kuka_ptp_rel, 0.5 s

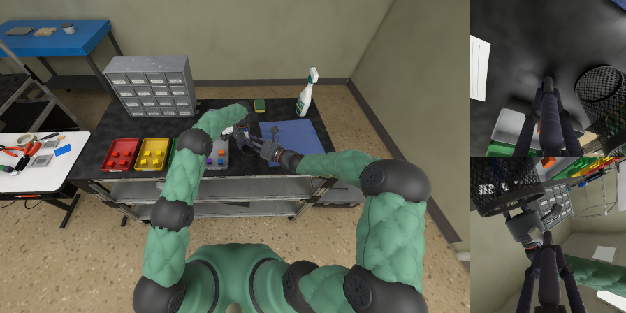R joints 12 -4 57 93 106 52 9, 569 -76 174, 66 74 -15, -75 63 -20, 25. L joints -20 66 1 57 -21 64 -5, 659 -50 21, 0 0 -100, -57 -82 0, 17. Torso joints 190. Camera 48 -4 790, 57 -1 -82, -3 -100 0

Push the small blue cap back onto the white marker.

R: GRIP(0.0)
L: PTP_REL {A1 -1.28, A2 -2.74, A3 -0.92, A4 0.50, A5 0.45, A6 2.96, A7 -0.01}
L: GRIP(0.0)
